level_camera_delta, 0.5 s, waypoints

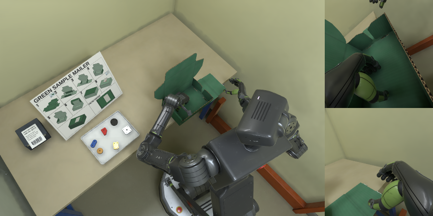R 506 1201 765, -60 58 55, 51 -26 82, 60, tips 15 9 125, 21 84 125, 4 84 126, -13 85 121, -27 87 109. L 223 1263 643, -1 100 1, -65 1 -76, 58, tips 15 -10 124, 21 -84 125, 4 -83 125, -12 -84 121, -28 -86 109. Base. Camera 1280, 8 89 44, 100 -8 0

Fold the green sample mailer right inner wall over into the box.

R540528508496529529501t500499500i500500500m500500500r500500500l500501499 L496514496498500500505t502505500i500500501m500499501r500500500 B500500500
